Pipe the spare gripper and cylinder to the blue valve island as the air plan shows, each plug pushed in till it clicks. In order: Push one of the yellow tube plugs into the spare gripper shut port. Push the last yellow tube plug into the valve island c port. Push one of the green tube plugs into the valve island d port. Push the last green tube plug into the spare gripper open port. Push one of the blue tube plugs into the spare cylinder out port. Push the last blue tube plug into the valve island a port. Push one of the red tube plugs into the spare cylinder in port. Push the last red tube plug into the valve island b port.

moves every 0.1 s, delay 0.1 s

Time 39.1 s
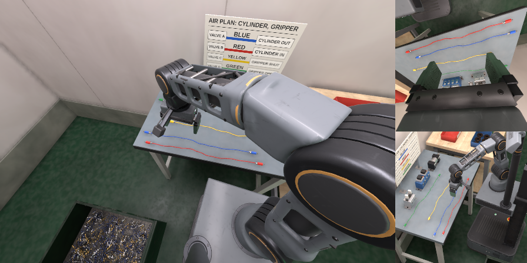C558 R485609324500600500405499530094e537536261 E518558

hold
B500500503
B500500511
B500500522
B499500533
B499500543
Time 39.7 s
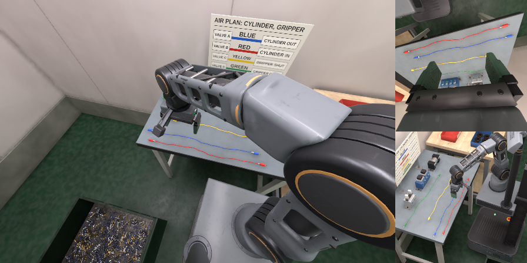C558 R485609324499600500405499530094e537536261 E518558

R499500499 B499500552
B499500560
B498500566
B498500572
B498500576
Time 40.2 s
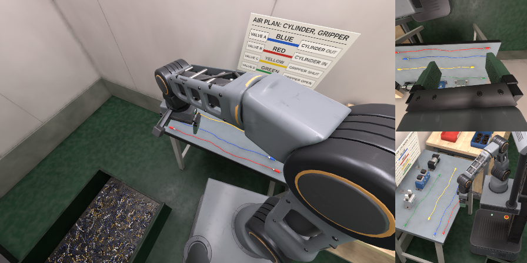C558 R484609324499600500405499530094e538536262 E518558

B499500579
B499500580
B498500579
B498500577
B498500574
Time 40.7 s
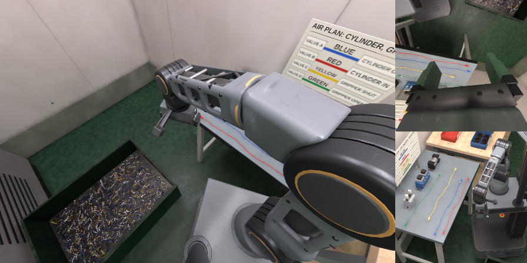C558 R484609324500600500405500530094e538536262 E518558

R500500500 B498500569
B499500562
B499500555
B499500546
B499500536
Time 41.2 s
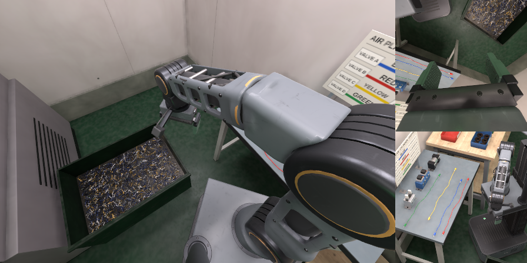C558 R484609324500600500405500530094e537536261 E518558

R501500501 B499500526
B500500515
B502500508
B511500511
B526501525
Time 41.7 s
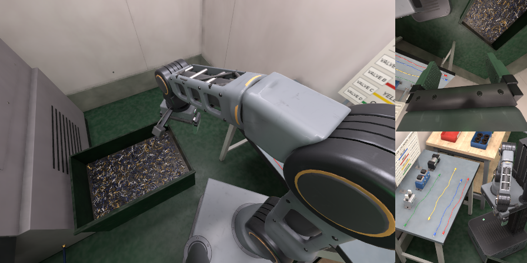C558 R484609324500600500405499530094e537536261 E518558

B541501540
B550502549
R500500500 B552502551
B548502548
B538501537
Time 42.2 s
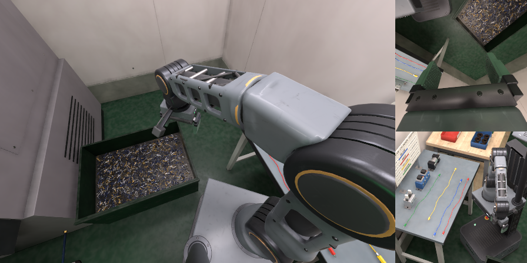C558 R484609324499600500405499530094e536536259 E518558

B524501523
R500499499
hold
hold
hold
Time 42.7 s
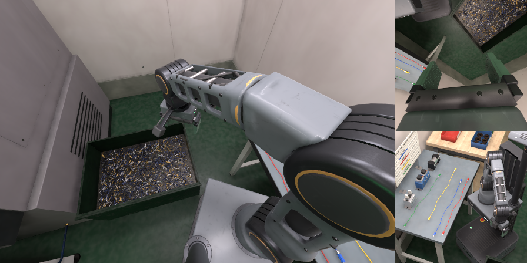C558 R484609324500600500405499530094e537536262 E518558

hold
hold
E496499
E479497
E452493
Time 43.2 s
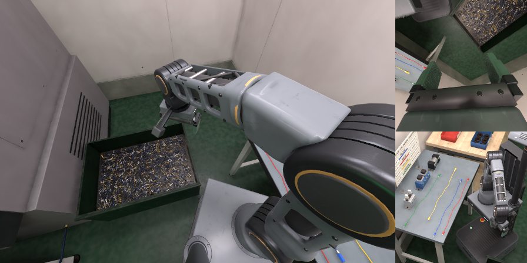C558 R484609324500600500404499529094e536536262 E517558

E421488
E391484
E366480
E350478
E343477
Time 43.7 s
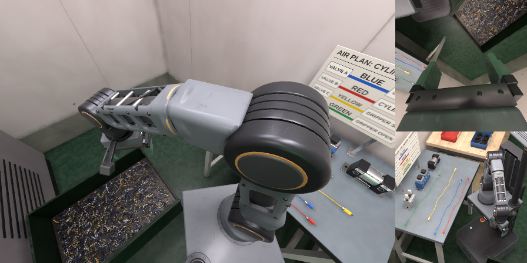C553 R441610304499600500402499479094e517537275 E488553

E345477
E357479
E379482
E408487
E442492
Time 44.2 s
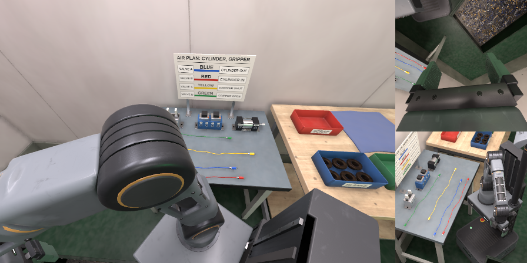C547 R406613241500600500445499416094e481539274 E443547

hold
hold
hold
hold
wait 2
R500502506500499500500
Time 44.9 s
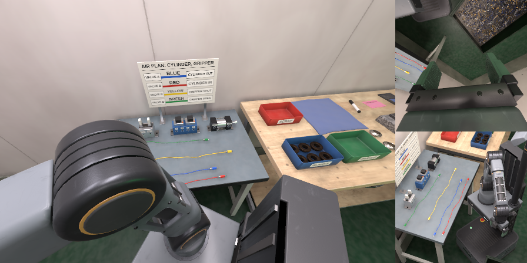C546 R406613227500600500458499409094e475540271 E435546

R501506515500498500493
R501511528500497500500
R501515539500496501487
R502518546500494501500
R502519549501494501492
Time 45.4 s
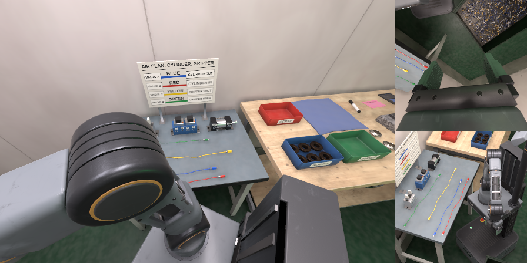C546 R406618238499600499462499407082e478539274 E435546

R502520550501494501500
R502520551501494501494
R502520551501494501500
R502520551501494501495
R501520550501494500500
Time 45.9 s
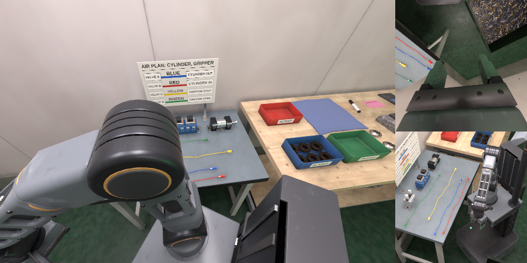C546 R406629265497600500473499404068e481538278 E435546

R501520551501493500495
R501521551501493501500
R502521551500494501496
R502520550500494501500
R501520550501494501497
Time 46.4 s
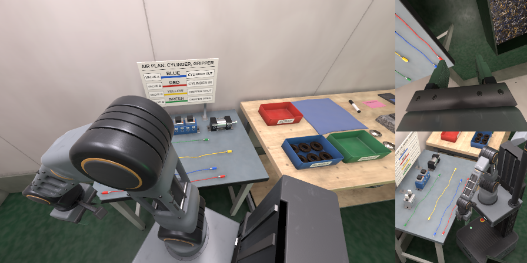C546 R407640293496600499485499401054e476539282 E435546

R500520550501494501500
R500520551501494501497
R501520551501494501500
R501520551501494501497
R501520551501494501500
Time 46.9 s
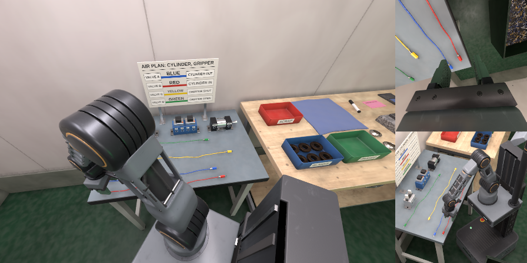C546 R408651321494600499496499400048e465543292 E435546

R500521551501494501500
R500521551501494501500
R500521551501494501495
R500519549501494501500
R501517544501495501500
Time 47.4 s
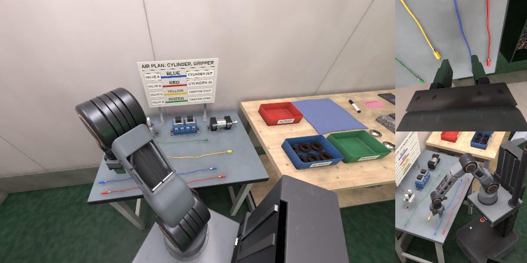C546 R408662348493600499508499400040e456552309 E435546

R500513532500496500500
R500508519500497500500
R499503509
hold
hold
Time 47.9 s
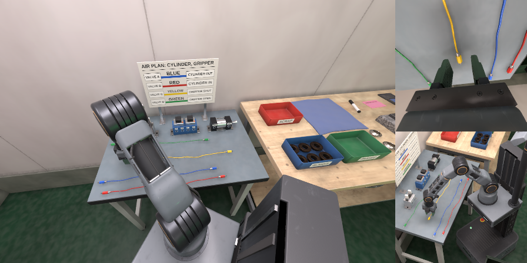C546 R409668363492600498514499401040e453559319 E435546

hold
R500500500
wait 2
R500505501500500500495
R500511502500500500487
R500517503
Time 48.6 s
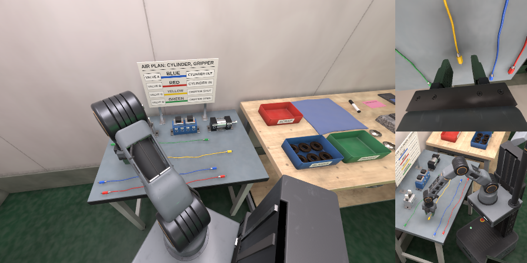C546 R409669363492600499514500401040e453559319 E435546

R500520503500500500486
R500518502
R500514501
R500511501
R500509501
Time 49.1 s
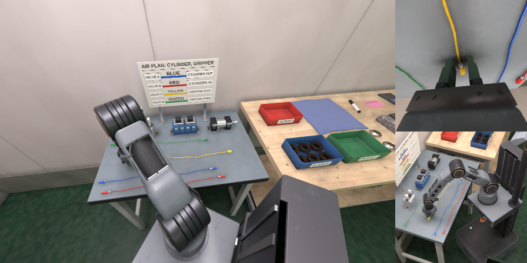C546 R409679365492600498514500401026e450564323 E435546

R500505500
hold
R500502499500501500474
hold
hold
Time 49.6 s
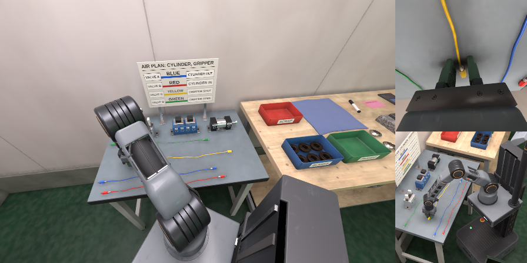C546 R408680365492600499514500401026e449566324 E435546

hold
hold
hold
R500502499
hold
hold
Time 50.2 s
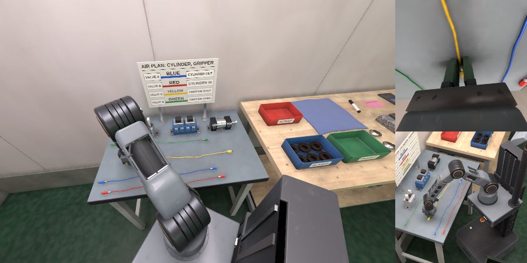C546 R409680365492600499514500401012e449566324 E435546

hold
R500495499500503500500
R500488499500507500500
R501480502500512500500
R502476504500516500500
R503479506500517500500
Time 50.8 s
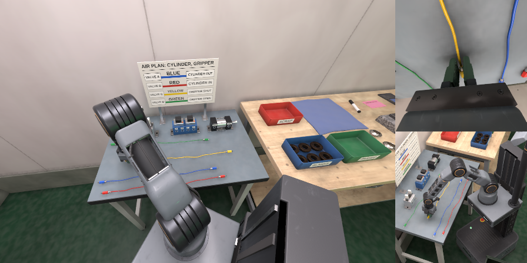C546 R409674365492600500500500400012e451563322 E435546

R504484507500518500500
R505489509500519500500
R506491510500519500500
R506492511500518500500
R505493511500518500500
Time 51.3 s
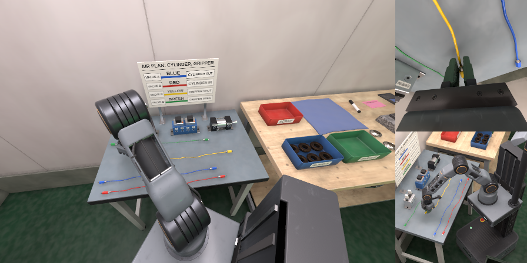C546 R412666370492600503466500406012e455559320 E435546

R506495511500518500500
R507495512500518500500
R507496512500518500500
R508497513500519500500
R508499515500519499500
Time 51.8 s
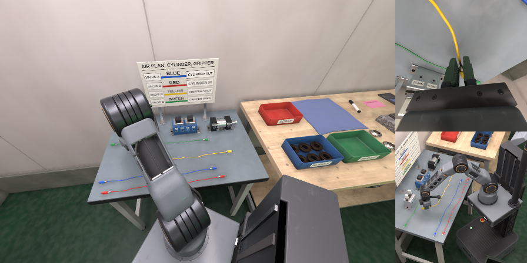C546 R415664376494600505436500424012e457558322 E435546

R509500515500518499500
R509502515500518500500
R509504516501518500500
R508506516501518500500
R507507515500519500500
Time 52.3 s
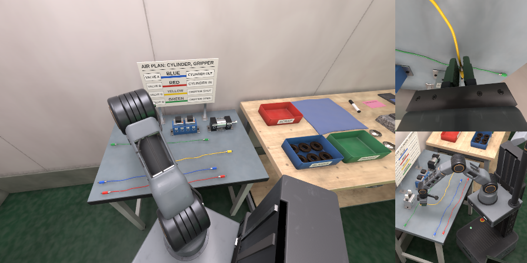C546 R420665385496600507413500450012e458561326 E435546

R506509515500519500500
R505510514500518500500
R505510512500516500500
R504509510501513500500
R502505506501507500500
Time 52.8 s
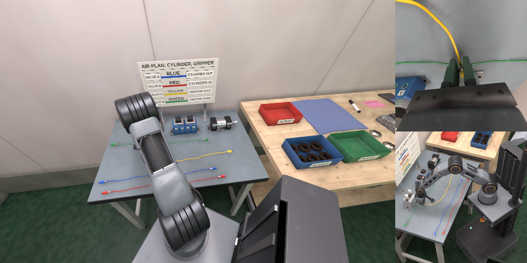C546 R423670392498600507402500482012e458566331 E435546

R500502501500502500500
hold
R500499500
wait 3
R503500504
R506500509
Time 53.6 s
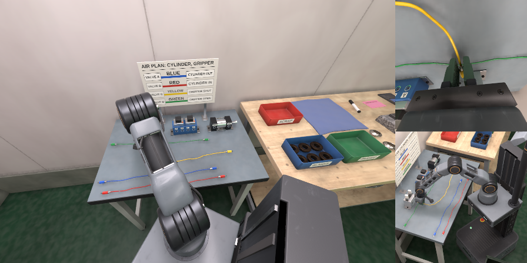C546 R423670393499600508401500486012e458567332 E435546

R508500512
R508500513
R504500511
R501500509
R499499508
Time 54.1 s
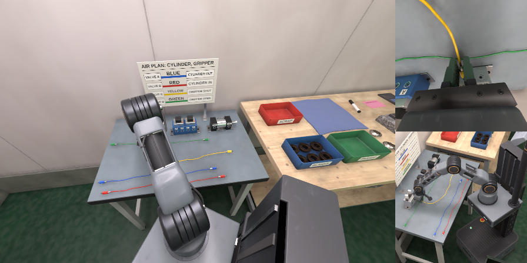C546 R427670399499600508401500485012e459570335 E435546

R499499507
R499500508
R498499509
R498499510
R498499511
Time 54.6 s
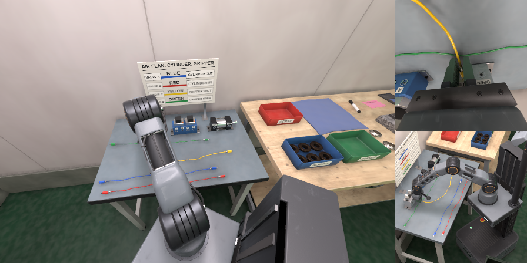C546 R426670402499600507401500486012e459572337 E435546

R499499510
hold
hold
R499498505
R500499503
R500499500
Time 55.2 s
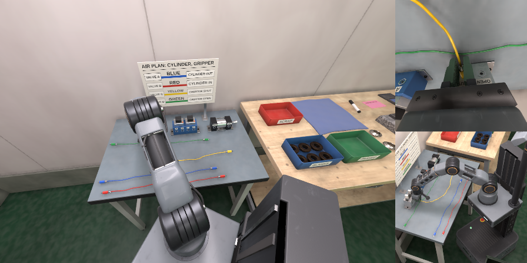C546 R426670403499600506401500485012e459573338 E435546

R500499498
hold
hold
R501498498500501500514
hold
hold
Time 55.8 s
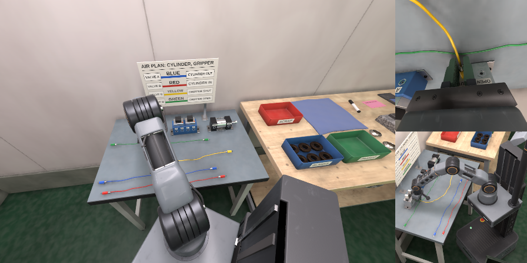C546 R426671402499600508401500486012e459572337 E435546

hold
hold
hold
hold
hold
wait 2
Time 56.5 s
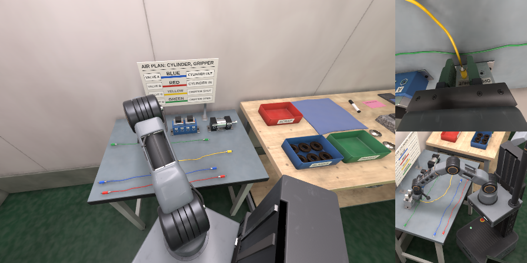C546 R426670402499600508401500486026e459572337 E435546

hold
hold
R500495499
R502488497
R509483494500503500500
R519482492500507500503
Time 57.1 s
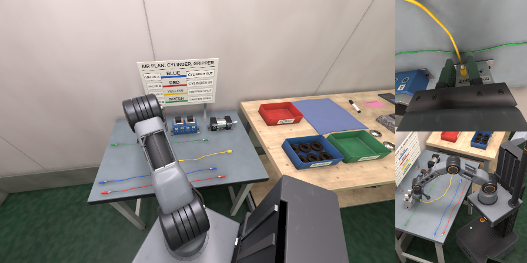C546 R427668401499600508401500486026e460570335 E435546

R531487492500512500500
R540493492500516500500
R543497492500518500500
R544497492500518499505
R543497493499517499500
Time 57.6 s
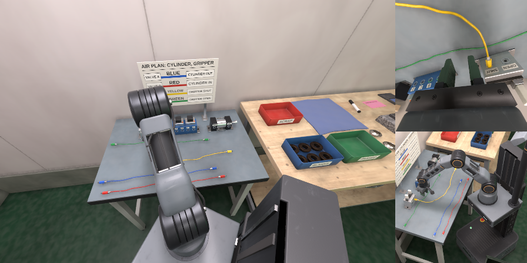C546 R444662397500600508401499510029e469560330 E435546

R543498493499517500500
R543498492500518500500
R544498492500518500503
R544499492500517499500
R544500493500517499500
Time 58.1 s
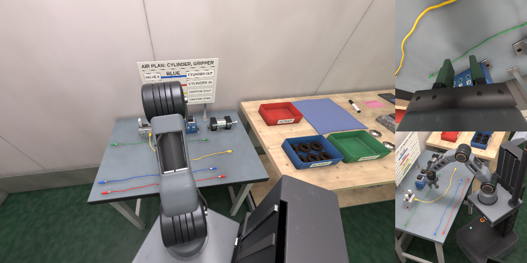C546 R468661393503600507409499542034e479555327 E435546

R543501493500518500500
R543502492500518500500
R543503492500517499500
R543503493500517499503
R543504493500518500500
